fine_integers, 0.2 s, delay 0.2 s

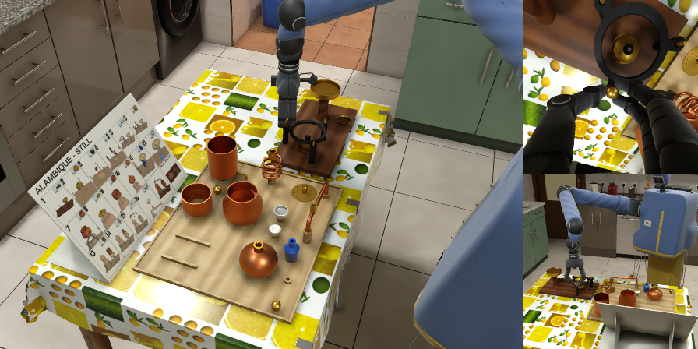R 824 -173 110, 0 1 -100, -69 72 0, 9, tips 0 -17 177, 15 16 178, -15 14 177. Base. Camera -27 792 1046, 52 -53 -67, -71 -71 0
82361,-17337,10968,-11753,29101,91,920,0,-1696,17691,1517,1594,17808,-1517,1353,17716,0,0,0

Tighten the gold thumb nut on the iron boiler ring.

82127,-17321,11067,-2988,31235,73,0,0,-835,17340,1517,1135,17649,-1517,1061,17618,-5,0,-1
